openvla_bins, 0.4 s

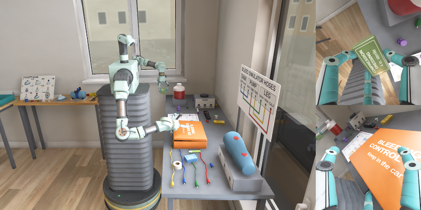R 154 146 1575, 44 10 89, 27 93 -24, 142, tips 0 -82 147, 71 41 146, -71 42 147. L 43 -157 2164, 3 93 36, 100 -4 3, 66, tips 0 47 147, 33 -20 146, -32 -21 146. Base. Camera 828, -3 -93 -35

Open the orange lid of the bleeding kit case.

140 92 110 136 141 146 255 128 128 128 128 128 128 128 128 128 128 128 128 128 128 128 92 128 128 128 128 128 128 128 128 128 128 128 128
